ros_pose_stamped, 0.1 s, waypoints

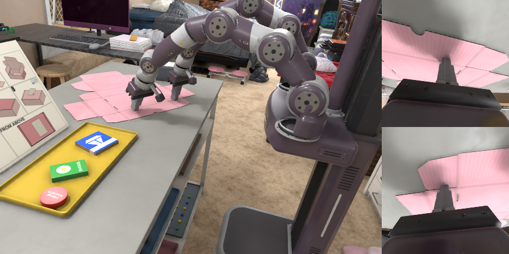R 536 -97 818, 19 -10 -98, 49 87 1, 0. L 640 76 820, 37 -22 -90, 51 86 0, 0. Base. Camera 200 980 1283, 20 -86 -47, -96 -27 10
right_pose: {position: {x: 0.5361, y: -0.0975, z: 0.8176}, orientation: {x: 0.251, y: 0.962, z: -0.023, w: 0.107}}
right_gripper: {position: 0.0000}
left_pose: {position: {x: 0.6396, y: 0.0758, z: 0.8198}, orientation: {x: 0.260, y: 0.940, z: -0.058, w: 0.212}}
left_gripper: {position: 0.0000}
base: {forward: 0.0000, left: 0.0000, turn_left: 0.000}

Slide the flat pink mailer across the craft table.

right_pose: {position: {x: 0.5210, y: -0.1116, z: 0.8124}, orientation: {x: 0.250, y: 0.962, z: -0.028, w: 0.106}}
left_pose: {position: {x: 0.6242, y: 0.0618, z: 0.8148}, orientation: {x: 0.261, y: 0.945, z: -0.052, w: 0.189}}
base: {forward: 0.0001, left: 0.0004, turn_left: 0.000}
